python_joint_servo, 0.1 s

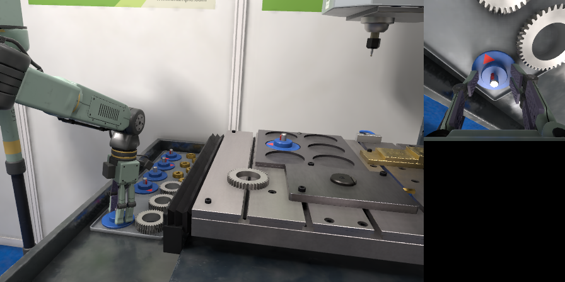R joints 57 98 -115 139 -99 75 34, 497 15 672, -10 -10 -99, 74 -67 0, 57. Torso joints 604. Base. Camera 838 -708 1111, -13 95 -29, 99 15 4
arm.servo_j([0.998, 1.710, -2.000, 2.433, -1.727, 1.303, 0.591])
arm.gripper.move(0.057)
torso.move(0.604)
base.move(0.000, 0.000, 0.000)

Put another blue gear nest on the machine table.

arm.gripper.move(0.034)
